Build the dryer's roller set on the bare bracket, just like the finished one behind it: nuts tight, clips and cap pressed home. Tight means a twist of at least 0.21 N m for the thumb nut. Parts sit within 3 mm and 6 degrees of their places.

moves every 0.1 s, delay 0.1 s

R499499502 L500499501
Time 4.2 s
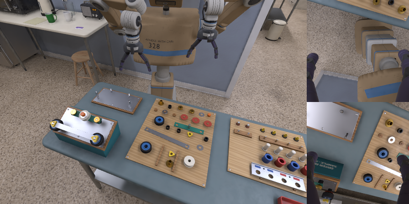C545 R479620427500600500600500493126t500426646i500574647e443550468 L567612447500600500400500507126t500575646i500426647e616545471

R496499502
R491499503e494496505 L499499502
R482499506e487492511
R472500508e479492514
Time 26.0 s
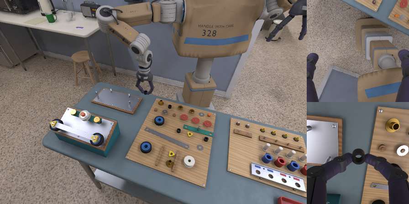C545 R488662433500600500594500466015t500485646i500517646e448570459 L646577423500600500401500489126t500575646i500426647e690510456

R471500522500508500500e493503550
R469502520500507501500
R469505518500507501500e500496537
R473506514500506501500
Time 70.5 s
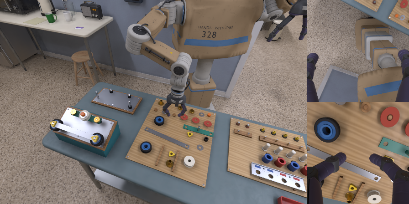C545 R535665385500600500600500500037t500473646i500527647e493573407 L646577423500600500401500489126t500575646i500426647e689511457

R537500482499491500500
R536501482499492500500e544496490
R535503483499492500500
R536505482499491500500
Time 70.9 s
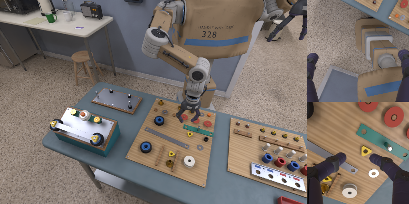C545 R549666378500600500599500512037t500473646i500527647e512572402 L646577423500600500401500489126t500575646i500426647e689510456

R532511485499492500500
R529515487499493499500
R524516489499494499500
R519514490499495500500
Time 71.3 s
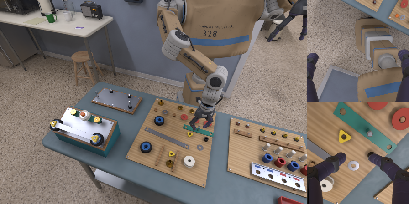C545 R565673370500600500597500525037t500473646i500527647e531577403 L646577423500600500401500489126t500575646i500426647e689510456

R515512492499497500500
R512510494499499500500e533513512
R509508497
R506505498
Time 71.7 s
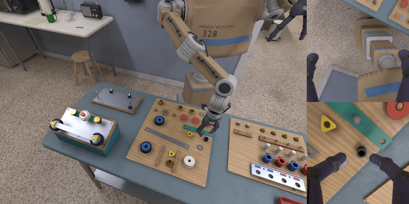C545 R570678366500600501596500527037t500473646i500527647e545583408 L646577423500600500401500489126t500575646i500426647e689510456

R503502500
hold
hold
hold
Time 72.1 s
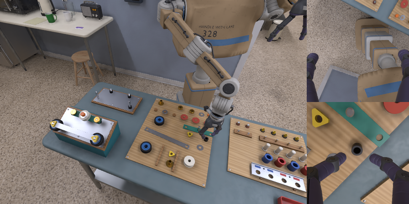C545 R572679365500600500596500527037t500473646i500527647e548585410 L646577423500600500401500489126t500575646i500426647e689510456

hold
hold
Re496497497
hold
Re496492497
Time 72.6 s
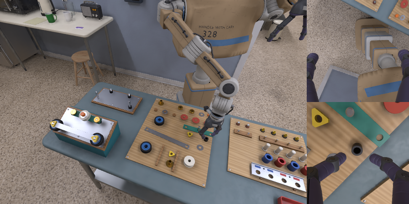C545 R572679366500600500596500527037t500473646i500527647e547584409 L646577423500600500401500489126t500575646i500426647e689511457

R498500503
R497504503
R498509502
R498511501
